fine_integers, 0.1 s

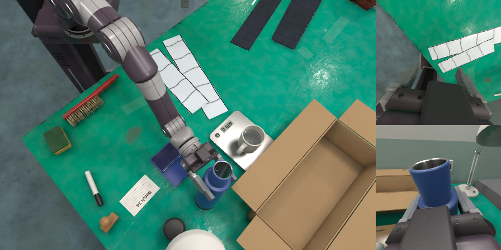R 515 -726 205, 62 -78 -9, -76 -62 20, 77. L 411 -48 271, 0 0 -100, 0 -100 0, 94. Camera 421 -848 908, 0 40 -92, 100 0 0
51546,-72576,20471,17965,-6572,14792,7671,41144,-4784,27107,-31400,-3,24,9400

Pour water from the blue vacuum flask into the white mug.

51174,-74619,19888,17990,-7541,15478,6716,41131,-4758,27111,-31391,-6,34,9400
